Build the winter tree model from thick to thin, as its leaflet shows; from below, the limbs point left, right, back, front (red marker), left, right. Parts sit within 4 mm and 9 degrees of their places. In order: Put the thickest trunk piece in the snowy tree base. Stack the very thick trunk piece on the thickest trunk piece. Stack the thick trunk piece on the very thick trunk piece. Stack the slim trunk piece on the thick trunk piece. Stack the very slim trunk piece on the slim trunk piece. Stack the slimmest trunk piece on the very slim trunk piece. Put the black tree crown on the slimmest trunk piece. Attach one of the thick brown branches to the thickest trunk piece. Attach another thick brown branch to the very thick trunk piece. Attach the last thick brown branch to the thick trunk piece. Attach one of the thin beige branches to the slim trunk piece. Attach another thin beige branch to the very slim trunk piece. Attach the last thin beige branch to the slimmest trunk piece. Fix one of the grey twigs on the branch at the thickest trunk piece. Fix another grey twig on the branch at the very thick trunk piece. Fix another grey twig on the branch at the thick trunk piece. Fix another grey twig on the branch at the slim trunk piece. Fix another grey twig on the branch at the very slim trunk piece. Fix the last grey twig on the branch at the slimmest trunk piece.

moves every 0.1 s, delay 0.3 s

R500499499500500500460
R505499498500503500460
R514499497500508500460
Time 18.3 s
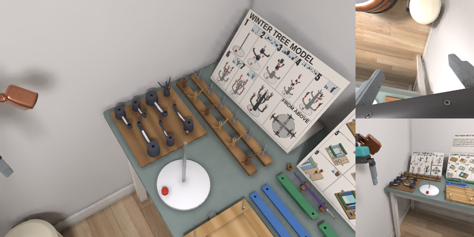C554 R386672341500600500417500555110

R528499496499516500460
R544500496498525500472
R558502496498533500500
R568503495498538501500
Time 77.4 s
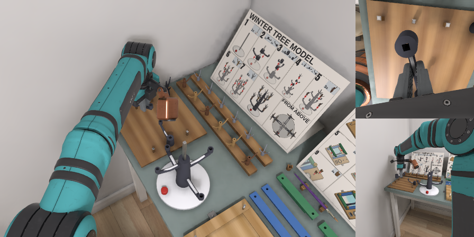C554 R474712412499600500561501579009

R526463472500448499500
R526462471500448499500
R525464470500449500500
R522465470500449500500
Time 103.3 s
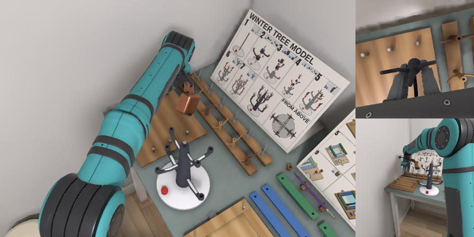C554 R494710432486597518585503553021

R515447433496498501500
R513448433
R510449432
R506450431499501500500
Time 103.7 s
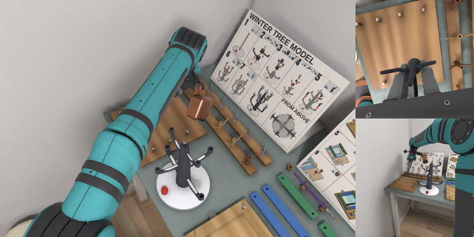C554 R499694412484598513583506555021

R505453428501502500500
R505457425502503500500
R506463423503504500500
R506468423504505499500
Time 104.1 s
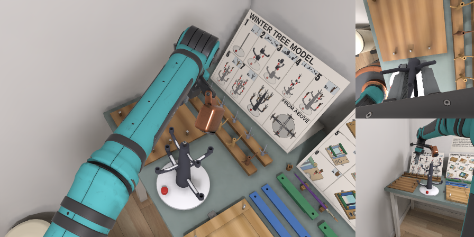C554 R503678390484598511583507555021

R507477426504505498500
R507486432505505497500
R507494446504504497500
R505500461503503498500
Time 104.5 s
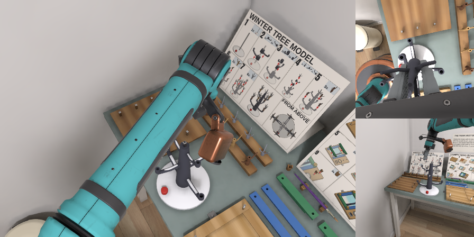C554 R505666366484597516586505551021

R503501477
R501501489500501499500
hold
hold
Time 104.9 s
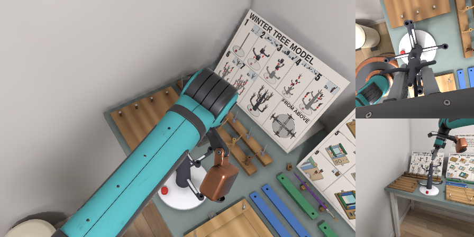C554 R507664349488597521588501548021

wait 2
R499499501
R498500503
R497500504
R497500504
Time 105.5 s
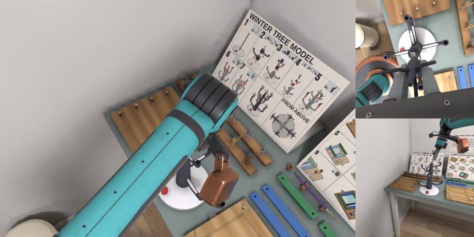C554 R507665347488597521588500547021

R496500504
R496500505
R496501505
R497502504
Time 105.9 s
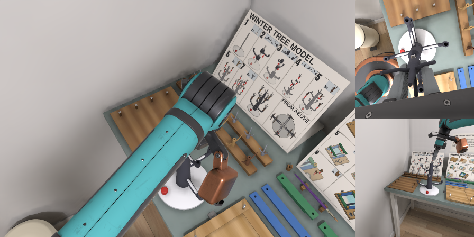C554 R506665349488597521588500547021

R498504502
R498505501
R499506500
R499506500
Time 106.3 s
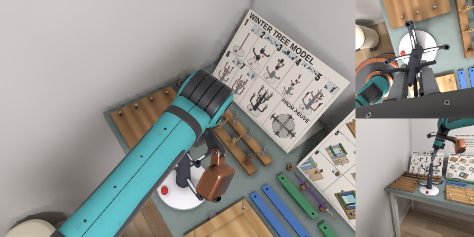C554 R505666351488597521588500547021

R499505500
R500505500
R500505499
R500505499
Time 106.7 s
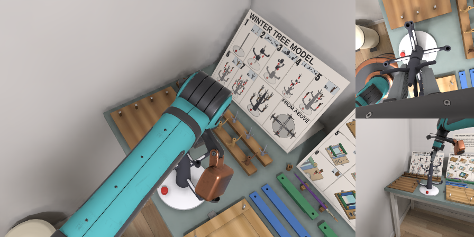C554 R505668351488597521588500547021

R500506499
R500506499
hold
R500502499
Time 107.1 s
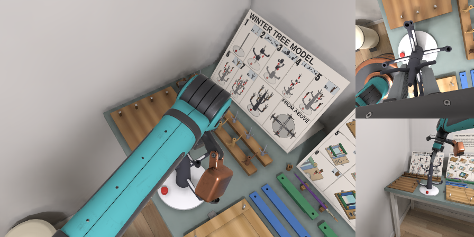C554 R505670351488597521588500547021

hold
hold
R500500499500500500517
hold
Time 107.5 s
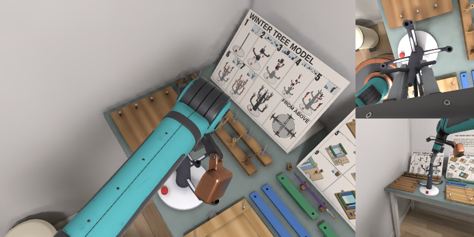C554 R505671351488597521588500547021

hold
hold
R501496495
R505492489
R509488483
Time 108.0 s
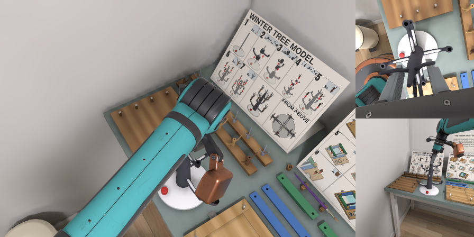C554 R505672351488597521588500547038

R512486478
R513488482501496500500
R513493490502492501500
R514499502502484501485
